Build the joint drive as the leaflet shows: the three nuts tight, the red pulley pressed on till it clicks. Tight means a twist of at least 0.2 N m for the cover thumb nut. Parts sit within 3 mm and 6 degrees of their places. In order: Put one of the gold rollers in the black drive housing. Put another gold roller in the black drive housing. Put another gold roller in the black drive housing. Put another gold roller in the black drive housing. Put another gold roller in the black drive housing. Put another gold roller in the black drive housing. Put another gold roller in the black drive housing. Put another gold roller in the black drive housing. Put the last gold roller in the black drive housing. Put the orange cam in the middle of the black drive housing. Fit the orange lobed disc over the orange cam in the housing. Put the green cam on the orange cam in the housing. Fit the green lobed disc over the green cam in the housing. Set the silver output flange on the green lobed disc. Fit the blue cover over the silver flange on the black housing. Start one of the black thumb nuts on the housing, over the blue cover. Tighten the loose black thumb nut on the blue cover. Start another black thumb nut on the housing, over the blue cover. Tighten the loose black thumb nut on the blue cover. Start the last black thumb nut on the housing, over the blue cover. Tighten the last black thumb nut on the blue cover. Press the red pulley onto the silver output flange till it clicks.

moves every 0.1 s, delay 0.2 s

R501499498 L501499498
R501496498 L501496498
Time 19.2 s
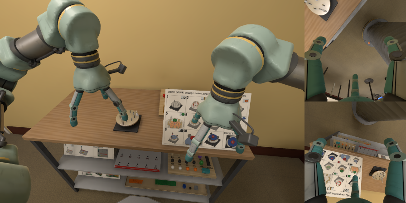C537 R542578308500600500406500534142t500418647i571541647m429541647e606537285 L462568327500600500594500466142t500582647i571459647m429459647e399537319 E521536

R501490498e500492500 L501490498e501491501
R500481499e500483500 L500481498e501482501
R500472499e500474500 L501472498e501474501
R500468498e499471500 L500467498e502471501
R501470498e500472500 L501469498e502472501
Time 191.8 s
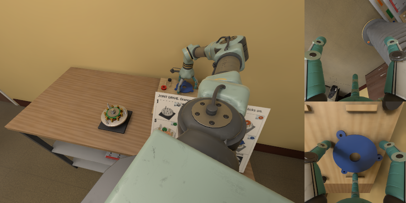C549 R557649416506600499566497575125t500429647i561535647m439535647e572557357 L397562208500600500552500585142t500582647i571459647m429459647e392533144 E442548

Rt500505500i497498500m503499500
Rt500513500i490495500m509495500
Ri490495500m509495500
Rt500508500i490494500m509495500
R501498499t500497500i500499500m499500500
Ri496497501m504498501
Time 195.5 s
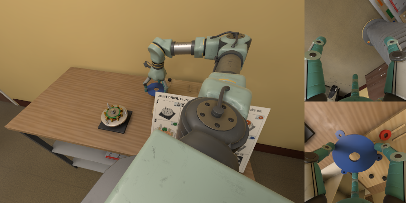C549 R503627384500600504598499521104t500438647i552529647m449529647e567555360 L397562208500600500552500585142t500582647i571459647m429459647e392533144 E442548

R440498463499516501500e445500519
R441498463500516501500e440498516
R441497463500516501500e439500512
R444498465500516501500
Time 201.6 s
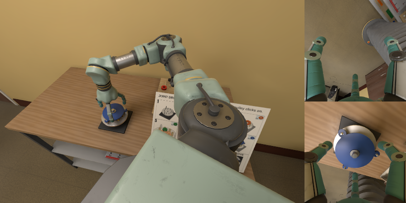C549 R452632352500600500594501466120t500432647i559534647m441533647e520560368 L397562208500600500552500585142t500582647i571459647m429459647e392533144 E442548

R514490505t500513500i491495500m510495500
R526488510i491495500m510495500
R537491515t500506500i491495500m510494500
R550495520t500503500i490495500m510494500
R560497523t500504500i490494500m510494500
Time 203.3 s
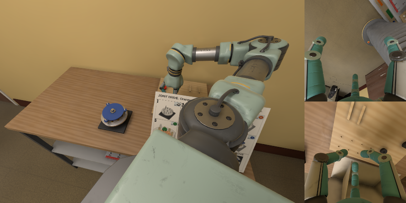C549 R535628372500600500594500466034t500472646i520512646m480511646e597552337 L397562208500600500552500585142t500582647i571459647m429459647e392533144 E442548

R545525496t500501500m499501500
R529531497
R514528499
R506521499
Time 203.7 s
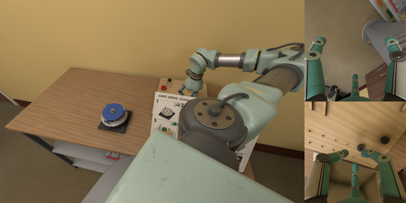C549 R556635371500600500594500466036t500473646i523513646m478513646e604552327 L396562208500600500552500585142t500582647i571459647m429459647e391533145 E442548

R501511499
R501504498
hold
hold
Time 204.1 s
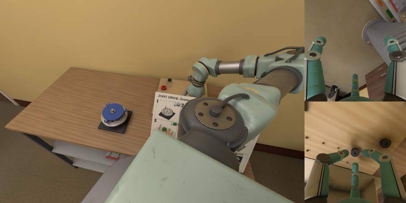C549 R558643371500600500594500467037t500474646i523513646m478513646e604553327 L396562208500600500552500585142t500582647i571459647m429459647e392533144 E442548

hold
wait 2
R499498499
Re500505499
hold
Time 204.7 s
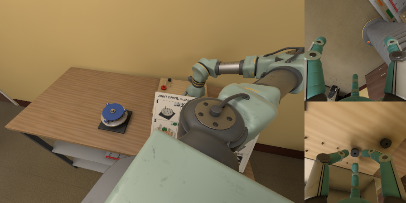C549 R558643371500600500594500466037t500474646i523513646m478513646e604553327 L396562208500600500552500585142t500582647i571459647m429459647e392533144 E442548

hold
hold
hold
R500503500
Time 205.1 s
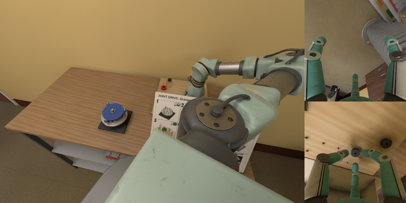C549 R558643371500600500594500466037t500474646i523513646m478513646e604554327 L396562208500600500552500585142t500582647i571459647m429459647e391533145 E442548

R500507500
R501511500
R501512499
R500509499
R500506499501500501500
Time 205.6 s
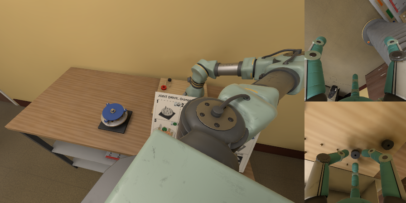C549 R558646371500600500594500466037t500474646i523513646m478513646e604556328 L396562208500600500552500585142t500582647i571459647m429459647e392533145 E442548

hold
hold
hold
Rt500504500i497498500m503498500
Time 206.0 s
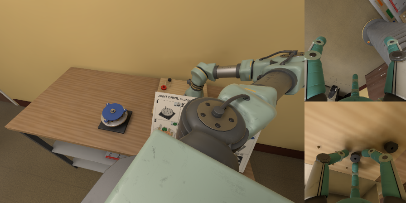C549 R558648371500600500594500466037t500474646i523513646m478513646e603556328 L396562208500600500552500585142t500582647i571459647m429459647e392533144 E442548

R500499499i496498500m504498500
Rt500505500i496498500m504498500
Rt500504500i496498500m504498500
Rt500504500i496498500m504498500
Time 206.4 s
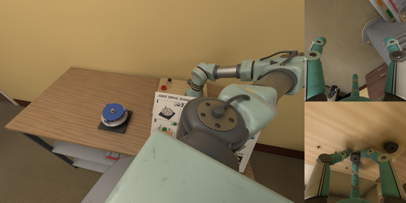C549 R558648371500600500594501466029t500478646i520512646m481511646e603556328 L396562208500600500552500585142t500582647i571459647m429459647e392533144 E442548

Rt500504500i496498500m504498500
Rt500505500i496498500m504497500
Rt500501499i498499499m502498499
Rt500504497i494496496m506496496
Rt500507496i490494494m510494494
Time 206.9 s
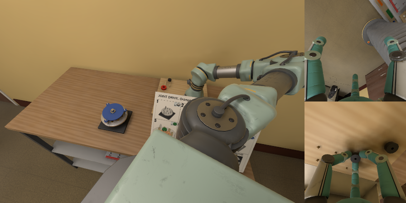C549 R558648371499600500594501466022t500482647i517510647m484510647e603556328 L396562208500600500552500585142t500582647i571459647m429459647e392533145 E442548

R501498499t500508497i490494495m511494495
R501492499t500508497
R500485499500498500500
R498475498500490500500m510494495
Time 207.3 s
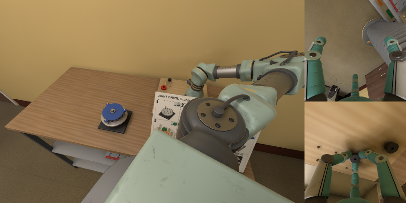C549 R558648371500600500594501466020t500482646i516509646m485509646e604556328 L396562208500600500552500585142t500582647i571459647m429459647e392533144 E442548

R495467498500480500500i490496496
R485460498500472500500e498484502
R473458497500468499500
R456466497500467499500
